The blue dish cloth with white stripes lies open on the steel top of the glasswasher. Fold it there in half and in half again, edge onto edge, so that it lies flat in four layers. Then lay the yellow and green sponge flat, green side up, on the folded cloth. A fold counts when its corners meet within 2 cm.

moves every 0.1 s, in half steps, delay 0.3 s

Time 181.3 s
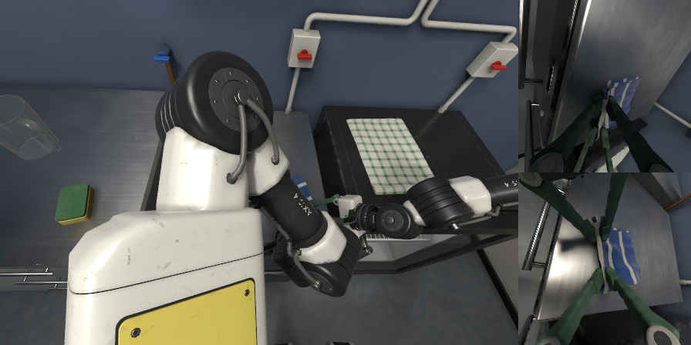C557 R548662323444572541478439576003e660575306 L528662317503577564478438575003e491548299

R502472500488502496500 L498472502488502496500
R502472502488502496500 L498472502486502496500
R502472500486502496500 L500472502486502496500
R500472500484502496500 L500472502486502496500e436496481
R500470498484502496500 L500470500486502496500e436508485
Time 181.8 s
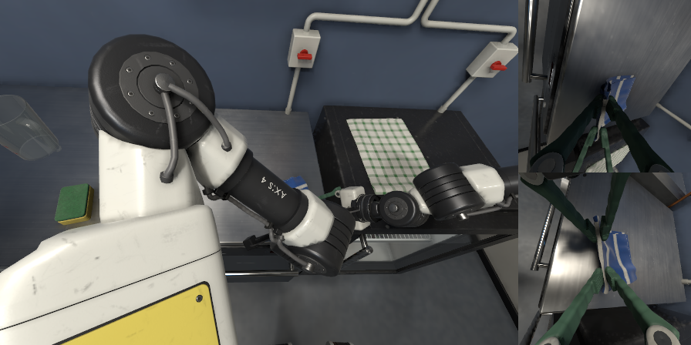C557 R548655323446576535477446581003e660569305 L528655318505582556477446581003e477543296

R498468494484502496500 L498468496484502496500e440506481
R498468488484504494500 L498468490482504496500
R498464482484504494500e484460492 L500464484482504496500e450502479
R496462478482504496500e486462492 L498462480482504496500e452510483
R496464476480506496500 L494466476482506496500
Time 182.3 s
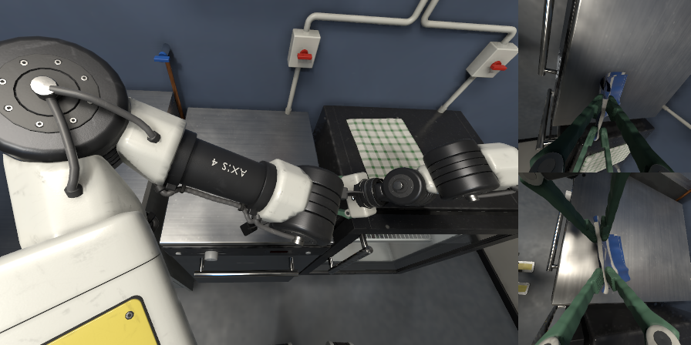C557 R548647322450583525477460589003e658561304 L528647317510589544477459588003e459542291

R496466474480506496500 L494470476482506496500
R496470472482506496500 L494470476480506496500
R498472470482506496500 L496470478480508496500
R496474470480508496500 L496474476480508498500
R496476468480510498500 L496478474480510498500
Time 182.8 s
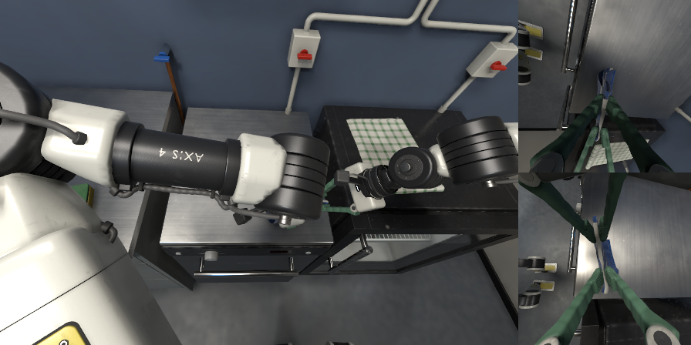C557 R547637316454588512481477595003e655552302 L527638311516595528481475595003e447543285

R496476466480512498500 L496476474480512498500
R494476464478512498500 L494476472478512498500
R492478462478512498500 L494480470478514498500
R494482460482512498500 L496484470480514498500
R496488464484512500500 L496488472484512500500
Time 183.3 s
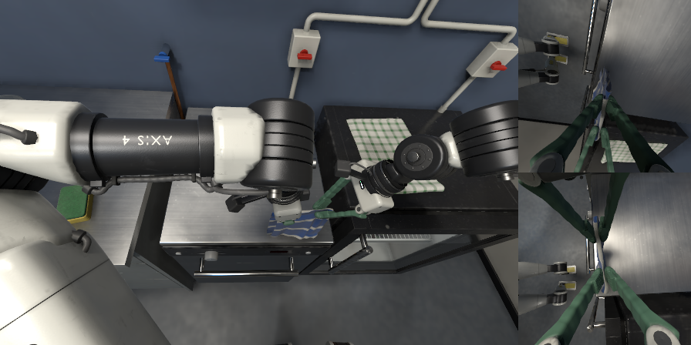C557 R546630307457590500490495599003e653549301 L526630304520598508490494599003e441542280

R496492466486510500500 L496492474486508502500
R498498470488506500500e500500500 L496496476488506502500e500494496
R496500472490504500500 L494500476490506500500
R496500474492504500500 L494502476492504500500
R496502476492504500500 L496502478492504500500
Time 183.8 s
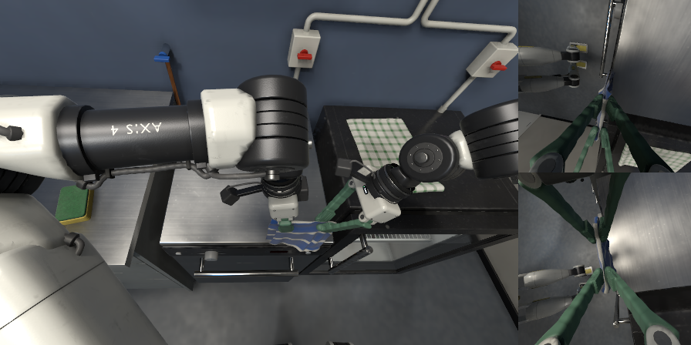C557 R545626297458590491501510599003e652549301 L525627296521597490500510599003e440542279

R496502478 L498502480
R496502480496500502500 L498502480496502500500
R498502486 L498502488
hold
L500500500
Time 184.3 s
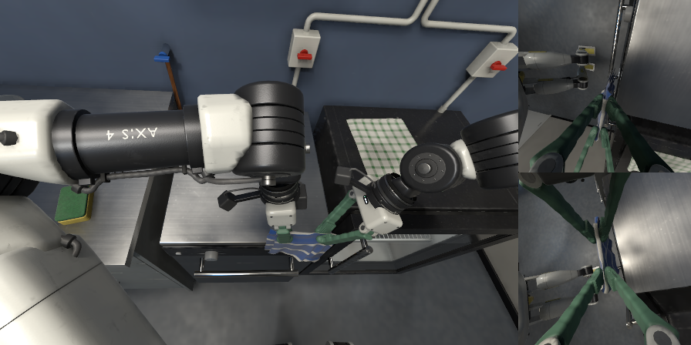C557 R544627290457589486503517599003e651549301 L524627290520597483504516599003e439542279

hold
hold
hold
hold
hold
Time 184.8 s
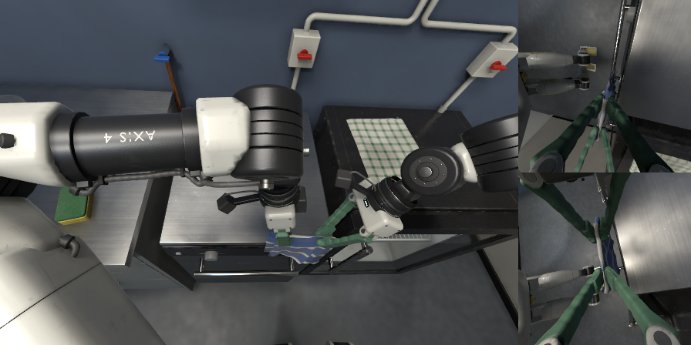C557 R544627289457589485503518598003e652550301 L524627289520596482504517598003e438543279

hold
hold
hold
hold
hold
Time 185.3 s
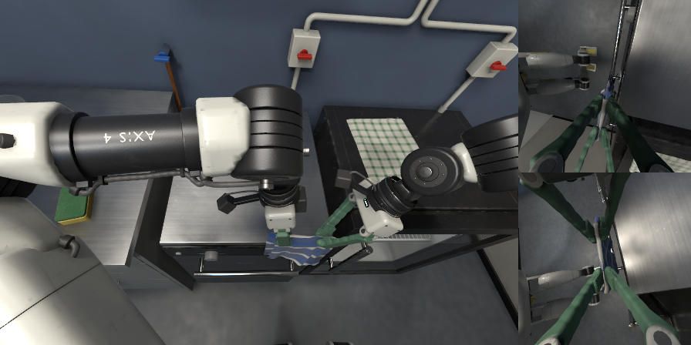C557 R544627289457589485503518598003e652550301 L524627289520596482504517598003e438543279

hold
hold
hold
hold
hold
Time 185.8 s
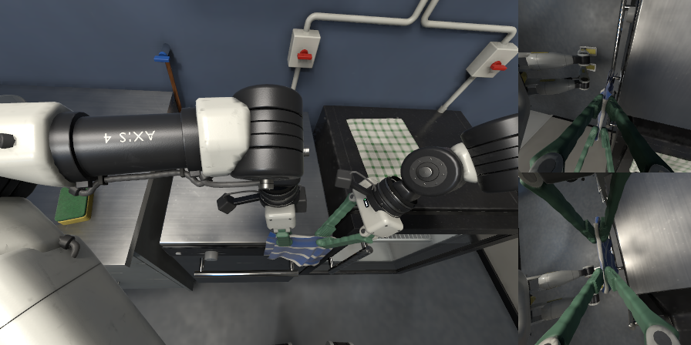C557 R544627289457589485503518598003e652550301 L524627289520596482504517598003e438543279

hold
hold
hold
hold
hold
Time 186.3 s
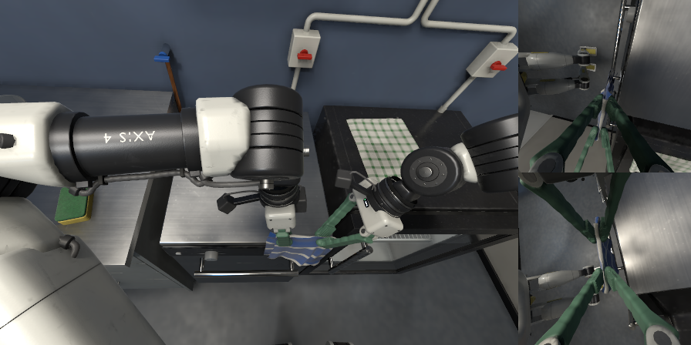C557 R544627289457589485503518598003e652550301 L524627289520596482504517598003e438543279

hold
hold
hold
hold
hold
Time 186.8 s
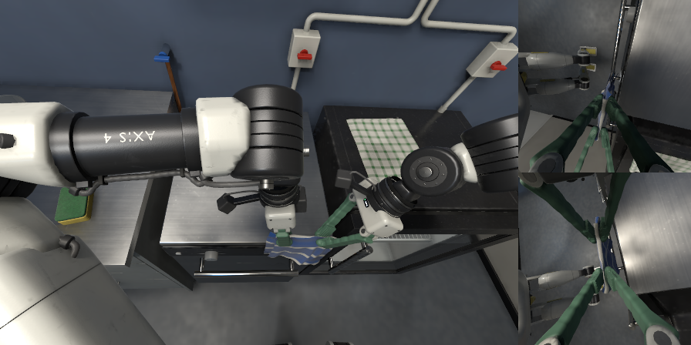C557 R544627289457589485503518598003e652550301 L524627289520596482504517598003e438543279

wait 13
R500510500 L500510500
R500522500 L500520500
R500526500 L500526502
R498524502 L500524504
R500522504 L500522504
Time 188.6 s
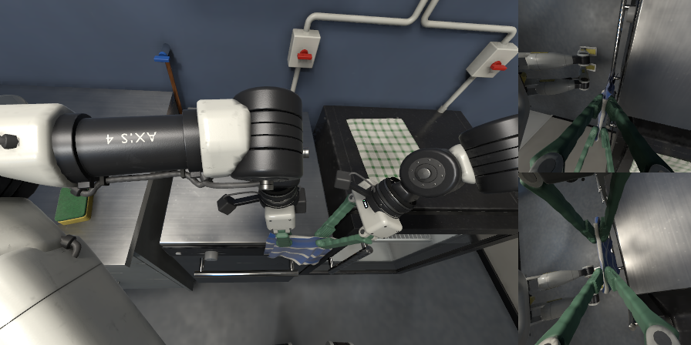C557 R544628289457589485503518598003e652551302 L524629289520596482504517598003e438543279

R500518506 L500520506
R502516512 L500518512e504504506
R504516518 L498516520e506502506
R504514524 L500514524
R502512526 L502512526
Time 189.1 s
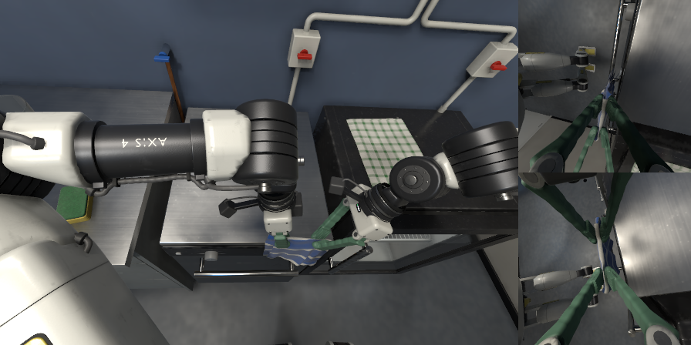C557 R544634290457589485503518598003e651555303 L524635291520596482504517598003e438547281

R502508526 L502508524
R502506524 L502504522
R502506522 L502504522
R502504522498500500500 L500504522
R500502526 L500504522498500500500
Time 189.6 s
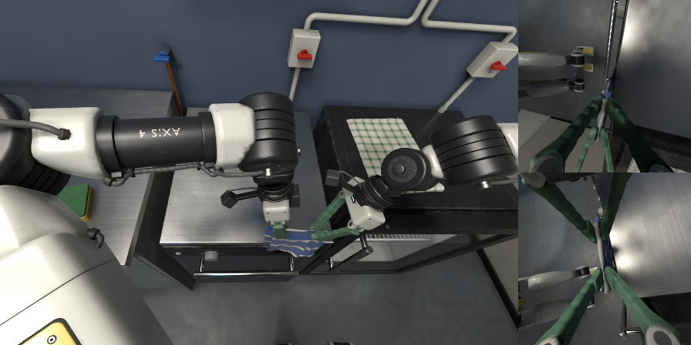C557 R544638296457589485503518598003e651557304 L524638297520596482504517598003e441548284

R500504526 L502502524
R500504526498502500500 L502502526
R502504526 L502504526498500502500
R502504526498500500500 L502506526
R502504526498500500500 L502506528498498500500e516498508
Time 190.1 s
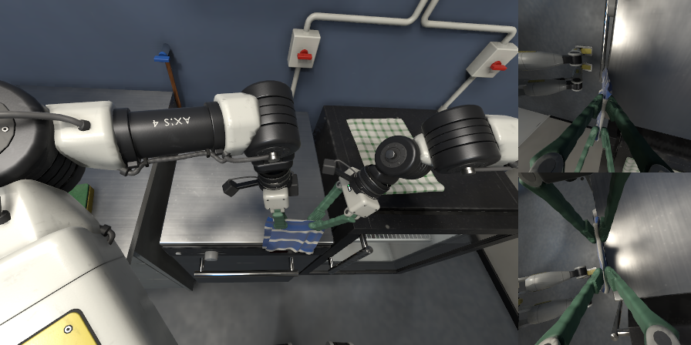C557 R544639303457589484503519598003e651559305 L524639304520596481504519598003e443549286

R500506530496500500500 L500508530496498500500e516498508
R500510532496500500500e490500502 L500510532496500500500
R502514536496500500500 L502516534496500500500
R502516540494500500500 L502518538496500500500
R504522538492500500500 L502518536494500500500
